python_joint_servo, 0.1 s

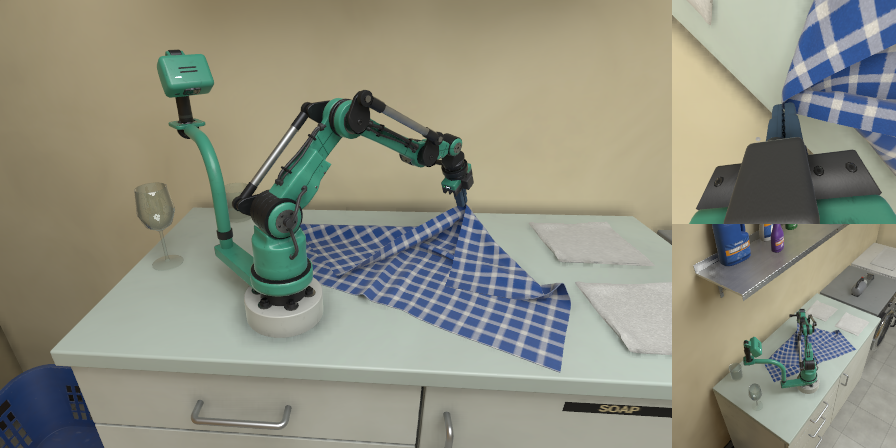R joints 5 46 117 6 61 79, 506 -29 95, 49 4 -87, -87 -7 -49, 2. Camera -315 -536 484, 57 69 -44, 77 -64 -2
arm.servo_j([0.089, 0.800, 2.050, 0.100, 1.071, 1.371])
arm.gripper.move(0.002)

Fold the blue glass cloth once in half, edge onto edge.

arm.servo_j([0.073, 0.931, 2.094, 0.093, 1.031, 1.385])
arm.gripper.move(0.001)
